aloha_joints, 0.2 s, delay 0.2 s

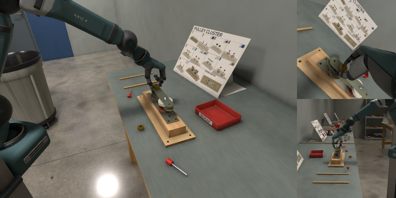R joints 54 20 105 18 0, 411 -458 129, 0 0 -100, 59 -81 0, 13, tips 15 27 124, 15 66 126, 6 43 74. Torso joints 580. Base. Camera -323 -593 505, 84 20 -51, 19 -98 -7
[0.943, 0.349, 1.830, 0.318, -0.008, 0.13, 0.015, 0.027, 0.124, 0.015, 0.066, 0.126, 0.006, 0.043, 0.074, 0.580, 0.000, 0.000, 0.000]

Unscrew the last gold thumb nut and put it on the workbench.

[0.943, 0.348, 1.832, 0.317, -0.008, 0.00, 0.015, 0.036, 0.122, 0.016, 0.054, 0.122, 0.006, 0.043, 0.069, 0.580, 0.000, 0.000, 0.000]
